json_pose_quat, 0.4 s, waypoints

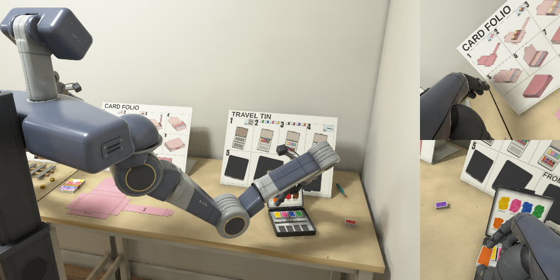R 509 -387 98, -28 33 -90, 88 46 -11, 15, tips 15 25 124, 15 68 125, 6 44 67, -10 41 60, -21 40 54. L 427 419 239, 0 -1 -100, -97 -25 0, 96, tips 15 12 123, 21 -106 124, 4 -106 125, -13 -107 122, -28 -104 102. Base. Camera -427 -725 695, 79 49 -37, 53 -85 -2
{"right": {"position": [0.509, -0.387, 0.098], "rotation": [0.213, -0.514, -0.829, -0.066], "gripper": 0.015, "thumb": [0.015, 0.025, 0.124], "index": [0.015, 0.068, 0.125], "middle": [0.006, 0.044, 0.067], "ring": [-0.010, 0.041, 0.060], "little": [-0.021, 0.040, 0.054]}, "left": {"position": [0.427, 0.419, 0.239], "rotation": [0.003, 0.790, -0.613, 0.000], "gripper": 0.096, "thumb": [0.015, 0.012, 0.123], "index": [0.021, -0.106, 0.124], "middle": [0.004, -0.106, 0.125], "ring": [-0.013, -0.107, 0.122], "little": [-0.028, -0.104, 0.102]}, "base": [0.000, 0.000, 0.000]}

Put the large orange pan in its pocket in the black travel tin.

{"right": {"position": [0.496, -0.419, 0.045], "rotation": [0.208, -0.458, -0.863, -0.048], "gripper": 0.001, "thumb": [0.016, 0.033, 0.122], "index": [0.016, 0.060, 0.123], "middle": [0.006, 0.045, 0.064], "ring": [-0.010, 0.042, 0.057], "little": [-0.021, 0.041, 0.052]}, "left": {"position": [0.427, 0.420, 0.238]}}
